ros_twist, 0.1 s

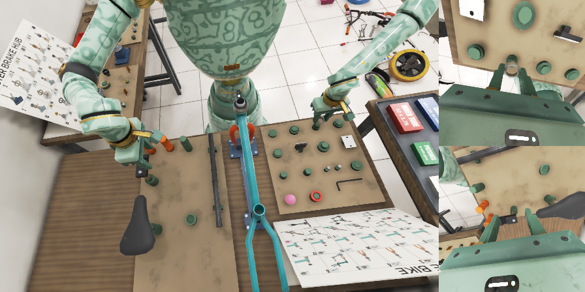R 494 -288 273, 0 0 -100, 100 1 0, 54. L 340 320 68, 0 0 -100, 2 -100 0, 31. Base. Camera 746 -36 787, -44 -7 -90, 10 99 -13

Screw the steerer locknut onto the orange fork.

right_twist: {linear: {x: 0.000, y: 0.000, z: 0.000}, angular: {x: 0.00, y: 0.00, z: 0.00}}
right_gripper: {position: 0.054}
left_twist: {linear: {x: 0.021, y: -0.101, z: 0.136}, angular: {x: 0.03, y: -0.07, z: 0.09}}
left_gripper: {position: 0.000}
cmd_vel: {linear: {x: 0.000, y: 0.000}, angular: {z: 0.00}}
